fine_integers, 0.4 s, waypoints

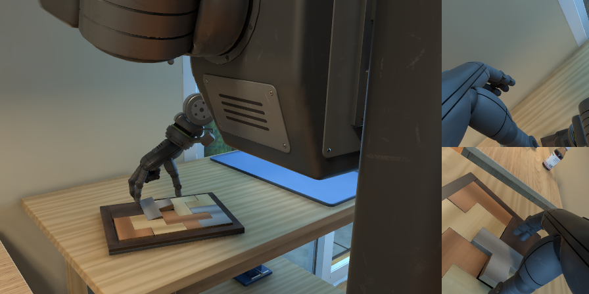R 484 3 863, 0 0 -100, 25 97 0, 75, tips 12 -4 104, 20 83 105, 6 83 105, -8 34 52, -18 33 48. L 513 -24 1144, 0 0 -100, -100 0 0, 81, tips 13 10 103, 18 -89 104, 3 -90 105, -11 -90 102, -24 -88 86. Base. Camera -269 368 1204, 79 -55 -27, -57 -82 1
48389,277,86345,4031,31141,-24,7511,1219,-444,10448,1982,8334,10528,589,8321,10500,-827,3420,5217,-1834,3340,4800,51330,-2413,114400,22227,-22189,-38,8060,1264,1033,10331,1774,-8903,10426,333,-8952,10525,-1054,-9012,10209,-2366,-8786,8575,0,0,0

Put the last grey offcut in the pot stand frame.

48925,-369,86399,4022,31150,-35,5353,1223,813,10454,1979,7060,10534,570,7080,10499,-828,3419,5453,-1738,3237,5039,51327,-2406,114405,22231,-22193,-32,8060,1264,1033,10331,1774,-8903,10426,333,-8952,10525,-1054,-9012,10209,-2366,-8786,8575,12,17,-5
